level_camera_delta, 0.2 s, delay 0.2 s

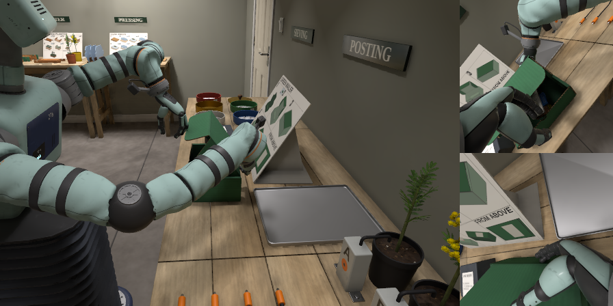R 25 383 776, -41 19 89, 47 88 3, 77, tips 13 -5 105, 18 84 105, 4 84 105. L -169 316 782, -22 98 1, -98 -22 2, 27, tips 12 -20 104, 18 -59 105, 3 -61 106. Base. Camera 1318, 0 44 90, 100 -1 0

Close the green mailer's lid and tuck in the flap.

R499500501500500500497t500500500i500499500m496494501 L520537502499500495504t500499500i500501500m500494501 B500500500
